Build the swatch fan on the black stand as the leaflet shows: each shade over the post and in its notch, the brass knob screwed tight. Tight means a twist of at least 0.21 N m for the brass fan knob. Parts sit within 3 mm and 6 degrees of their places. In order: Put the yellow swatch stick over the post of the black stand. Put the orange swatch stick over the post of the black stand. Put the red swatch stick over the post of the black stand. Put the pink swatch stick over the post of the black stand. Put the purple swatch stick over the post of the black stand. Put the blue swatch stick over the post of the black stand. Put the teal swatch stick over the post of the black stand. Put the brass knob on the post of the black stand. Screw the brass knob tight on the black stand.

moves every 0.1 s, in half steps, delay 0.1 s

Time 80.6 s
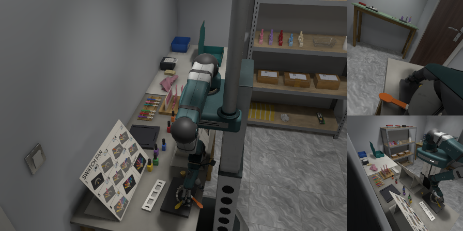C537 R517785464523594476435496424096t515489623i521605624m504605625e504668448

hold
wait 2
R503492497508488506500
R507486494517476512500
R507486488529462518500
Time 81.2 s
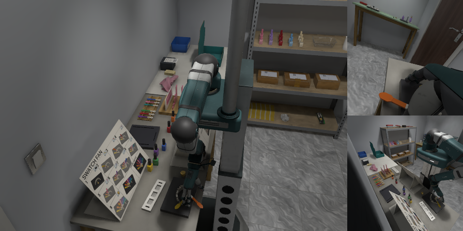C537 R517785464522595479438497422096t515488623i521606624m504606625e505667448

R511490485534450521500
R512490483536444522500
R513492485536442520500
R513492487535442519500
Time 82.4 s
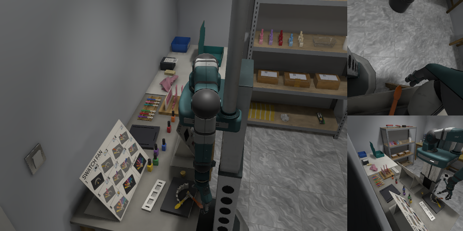C537 R521782459466585541543553427096t515488623i521606624m504606625e522635442

R501530504515470501500
R492522510
R483510516502496500500
R480502519
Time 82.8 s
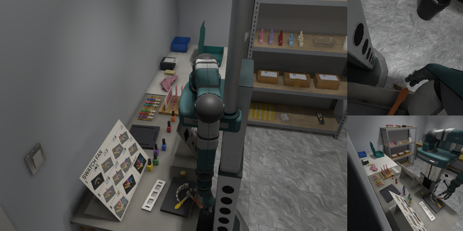C537 R521786460456580541558560445096t515488623i521606624m504606625e524639442

R482500519
R488498511
R497494505
R500486500
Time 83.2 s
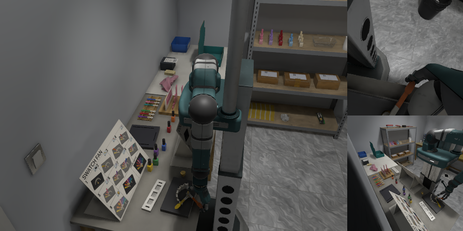C537 R517786463456580541558560446096t515488623i521606624m504606625e519640442

R501480498
R501472496500504500500
R501468494500510500500
R495478489500522500500
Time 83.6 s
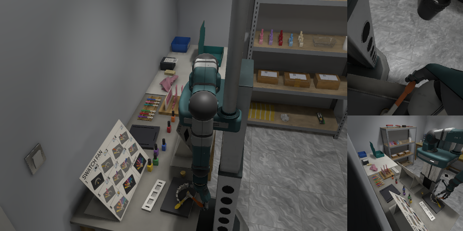C537 R517782463456580542558560445096t515488623i521606624m504606625e520636442

R489492486500536500500
R479496482500554500500
R473498480500566500500
R467498483500572500500
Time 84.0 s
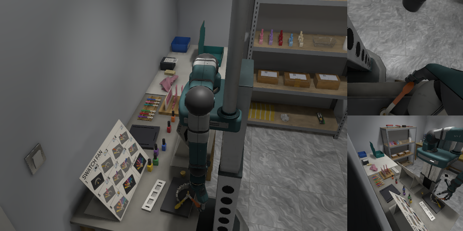C537 R516779460469580551541560432096t515488623i521606624m504606625e515632443

R465498490500572500500
R464496494500572500500
R463496500500572500500
R464498504500572500500
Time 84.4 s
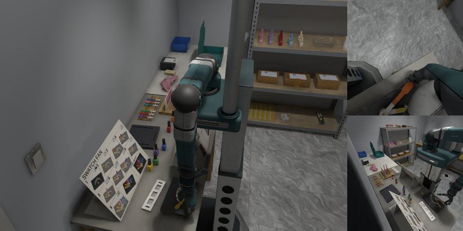C537 R509779458500580560500560420096t515488623i521606624m504606625e505631446

R465498510500572500500
R466500514500572500500
R469500517498570500500
R474500520498564500500
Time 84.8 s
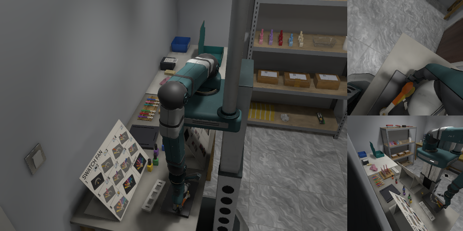C537 R503778460531580552459561432096t515488623i521606624m504606625e493631450

R478500521500558500500
R486500518500546500500
R491500512500532500500
R496500507500516500500
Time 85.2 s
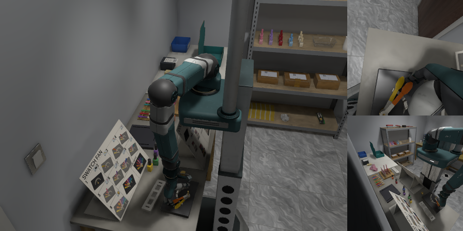C537 R499778463550580533434560455096t515488623i521606624m504606625e486631454

R499500504500506500500
hold
hold
hold
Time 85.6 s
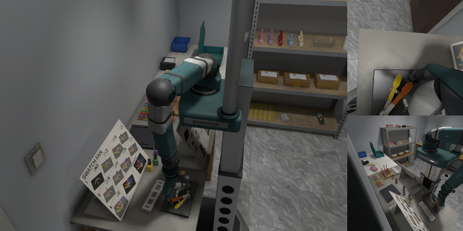C537 R498778464552580530430560461096t515488623i521606624m504606625e484631455

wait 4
R499502502500506500500
R495506505500510500500
R495510503500508500500
R498510500
